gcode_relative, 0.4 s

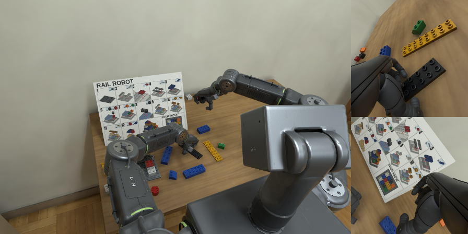R 621 -179 192, 0 0 -100, 91 42 0, 26, tips 13 13 91, 13 66 91, 5 37 62, -8 34 55, -18 33 50. L 550 -104 -2, 0 0 -100, -42 91 0, 28, tips 13 -12 91, 13 -67 91, 5 -37 62, -8 -34 56, -18 -33 50. Base. Camera -58 247 789, 70 -31 -64, -37 -93 4

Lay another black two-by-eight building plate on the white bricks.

T1 G91 G1 X0.0 Y0.0 Z0.0 A0.0 B0.0 C0.0 S25.4
T2 G91 G1 X0.0 Y0.0 Z0.0 A0.0 B0.0 C0.0 S11.4
T2 M100 (thumb) 0.8 -12.0 -0.3
T2 M100 (index) 1.2 11.4 -0.1
